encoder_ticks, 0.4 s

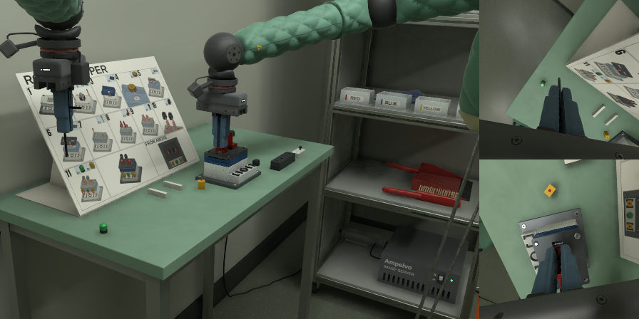R joints 79 4 -101 90 -101 78 -24, 657 252 896, 0 0 -100, 92 39 0, 7. L joints 68 86 -80 109 84 -79 70, 618 627 992, 0 0 -100, 73 -68 0, 3. Torso joints 777. Base. Camera -243 906 1224, 74 -59 -32, -61 -79 4
2949,2090,898,3075,893,2936,1774,7,2820,3025,1142,3287,3003,1149,2850,3,777,0,0,2048

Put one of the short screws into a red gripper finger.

2947,2090,896,3073,891,2934,1773,0,2820,3025,1142,3286,3004,1149,2850,0,777,0,0,2048
